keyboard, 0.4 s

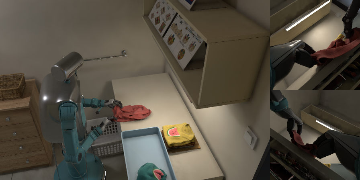R -202 1361 1428, 79 31 53, 26 -95 17, 1, tips 16 41 122, 21 56 125, 4 56 124. L -166 1346 1558, 82 56 -10, -56 83 7, 1, tips 16 -42 123, 21 -58 125, 4 -58 125. Base. Camera 1378, -2 60 80, 100 3 0

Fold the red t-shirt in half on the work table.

R> d19 r32 w1 k4 j6 x1 thumb 0 1 0 index 0 -1 0 L> d2 r18 w5 l5 x1
